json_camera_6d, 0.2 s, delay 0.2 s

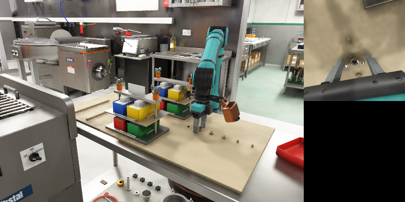R 209 117 963, -1 94 34, 62 -27 74, 59. Base. Camera 465, 1 -94 -34
{"arm": {"position": [0.209, 0.117, 0.963], "rotation": [-0.786, -0.218, 0.578, 0.618, -0.267, 0.739], "gripper": 0.059}, "base": [0.000, 0.000, 0.000]}

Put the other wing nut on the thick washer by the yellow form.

{"arm": {"position": [0.209, 0.112, 0.962], "rotation": [-0.786, -0.218, 0.578, 0.618, -0.267, 0.739], "gripper": 0.037}, "base": [0.000, 0.000, 0.000]}
